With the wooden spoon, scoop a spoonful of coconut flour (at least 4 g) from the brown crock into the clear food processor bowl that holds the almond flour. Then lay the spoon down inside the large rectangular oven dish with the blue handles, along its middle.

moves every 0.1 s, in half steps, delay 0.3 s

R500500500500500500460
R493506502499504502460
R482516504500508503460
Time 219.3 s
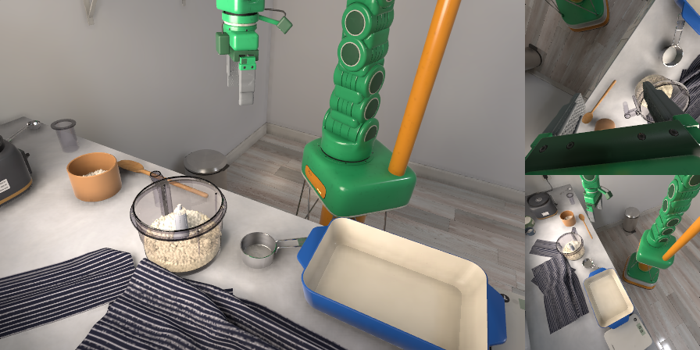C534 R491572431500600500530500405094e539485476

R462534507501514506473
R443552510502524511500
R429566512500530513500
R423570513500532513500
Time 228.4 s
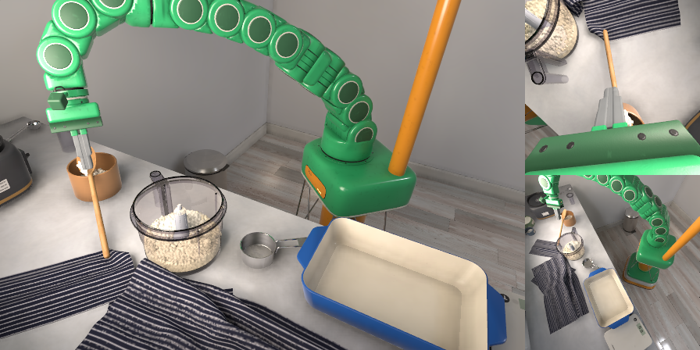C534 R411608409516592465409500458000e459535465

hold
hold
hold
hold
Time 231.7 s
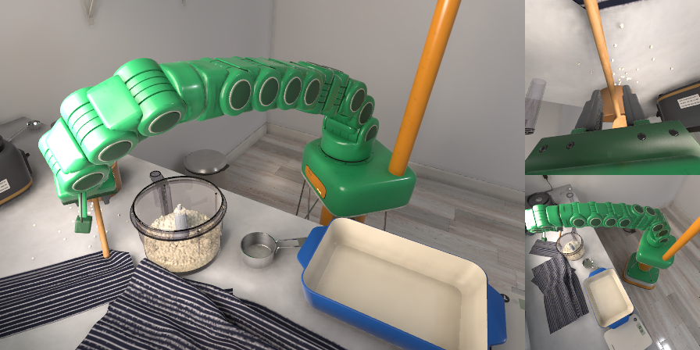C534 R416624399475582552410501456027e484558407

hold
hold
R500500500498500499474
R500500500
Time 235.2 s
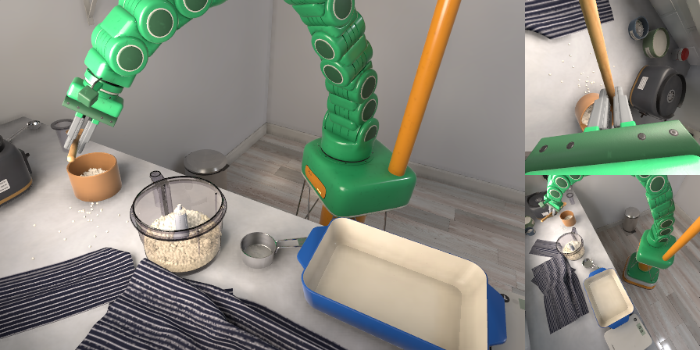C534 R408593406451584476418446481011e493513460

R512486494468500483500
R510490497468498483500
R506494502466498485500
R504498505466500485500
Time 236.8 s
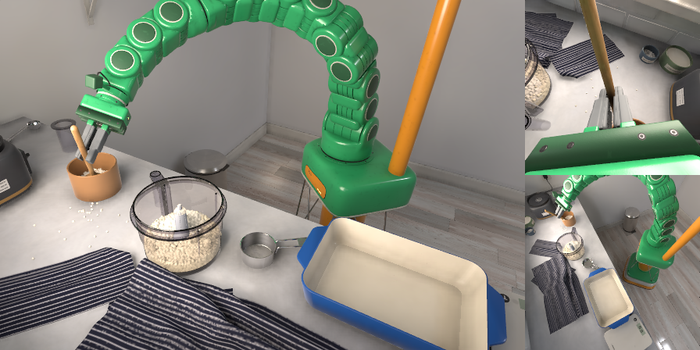C534 R410603409473564428405468507011e477535497

R502520501518502509500
R503514500518502509500
R502506497515500506500
R502496491514500505500
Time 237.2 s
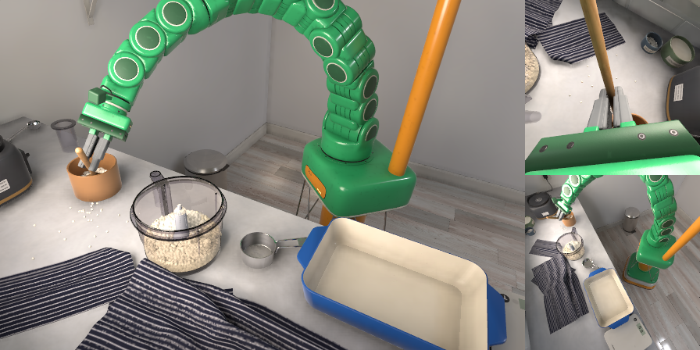C534 R410609410468573440408461501011e478530489

R503494490517500508500
R506498489518500509500
R508502486522500511500
R506506485526500512500
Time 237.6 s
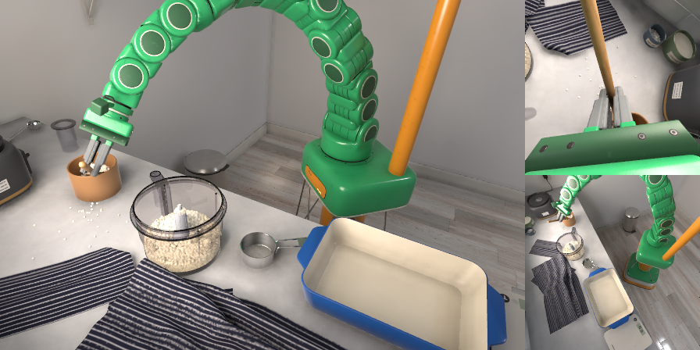C534 R410611408464578449410457497011e481525481

R506510482529500514500
R506512482531502515500
R509514482534502515500
R509512484534500515500
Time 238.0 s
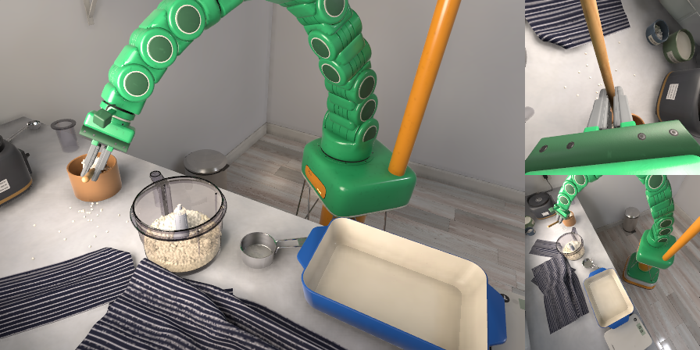C534 R412611405458583462414451488011e487521466

R509502484531500515500
R506488485528500513500
R507470488520500510500
R510456490515498506500
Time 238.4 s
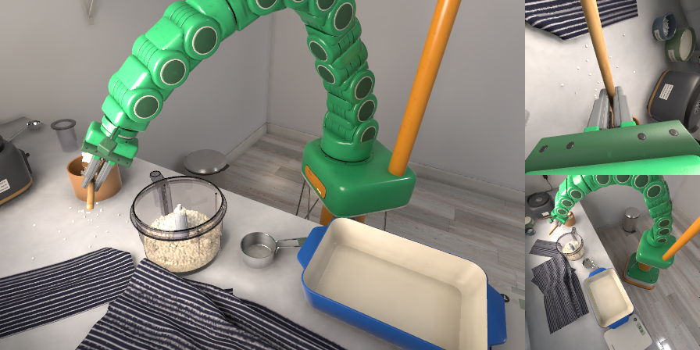C534 R414614401449584482420446476011e497522445

R509442492509496504500
R513434490506496502500
R529438484504494501500
R549448474503490502500
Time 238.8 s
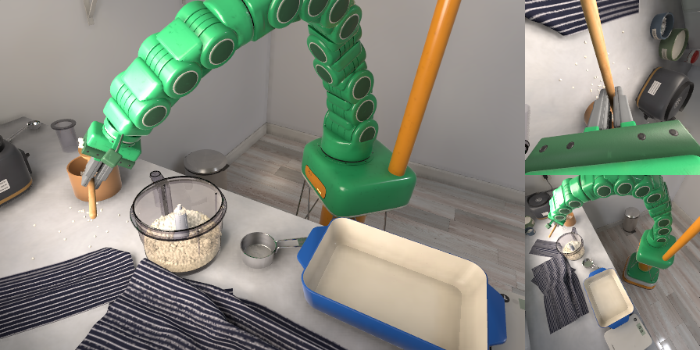C534 R416609397442582495424444467011e506523435

R568466466502486501500e556468499
R580484460501484498500e557474497
R588496456501484498500e563484489
R589500454500484500500e566488489
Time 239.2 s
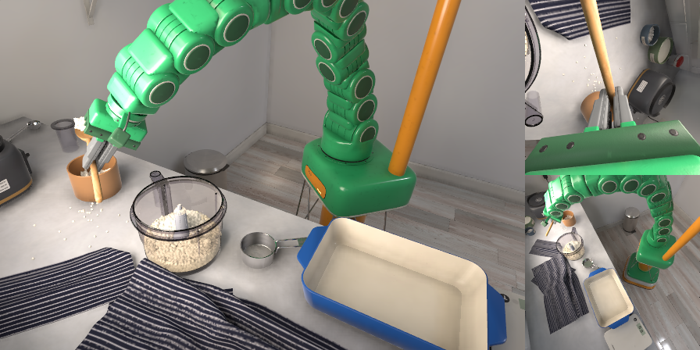C534 R423596393441580495427444461011e514516435

R588508456500484500500e563492489
R587512457501486498500
R587514457501486498500
R588518458501484498500
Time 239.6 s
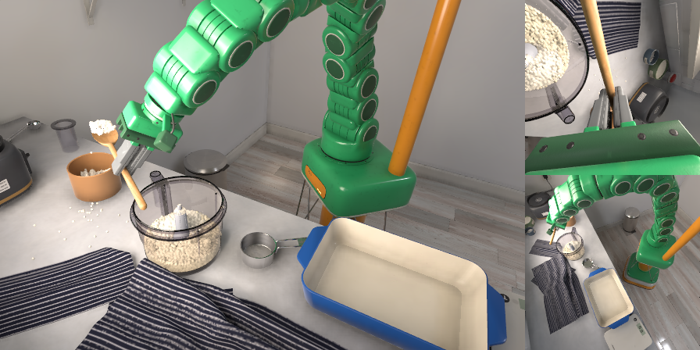C534 R441594384441580488433444452011e528512434

R588520458501484498500
R589518457498484499500
R588516458498484499500
R587516460501484498500
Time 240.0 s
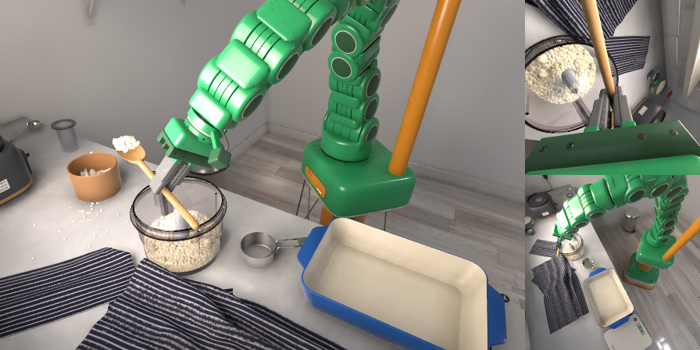C534 R461597375443580482439444444011e542512431

R575514466501486498500
R560512473498488499500
R543508479498492499500
R525502486501496498500
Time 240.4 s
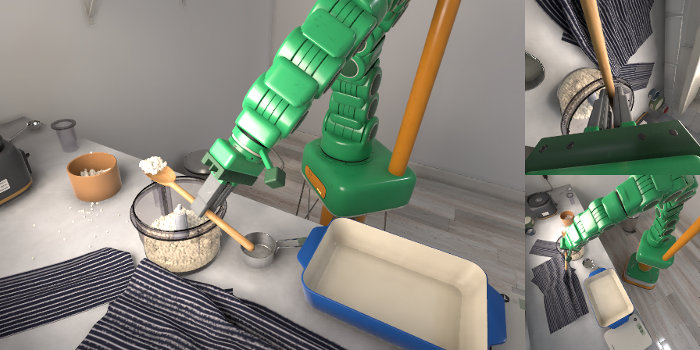C534 R480601366446580475446444437011e555513428

R510500493
R502500497500498500500
R500500500
hold
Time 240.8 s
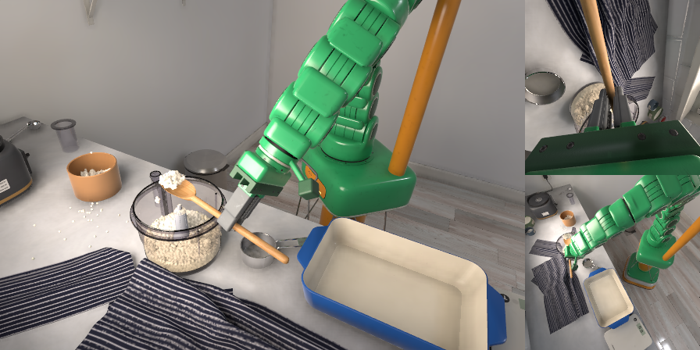C534 R490603361448581472450444434011e561514427

hold
hold
hold
hold
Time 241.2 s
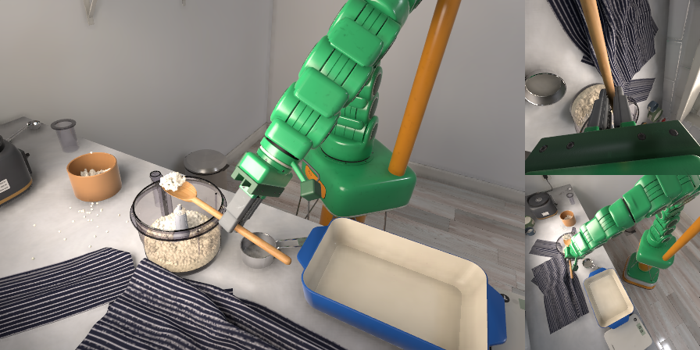C534 R491603361448581471450444433011e561514427

hold
R502490501495500494500
R503482500490500487500
R501474498484500481500
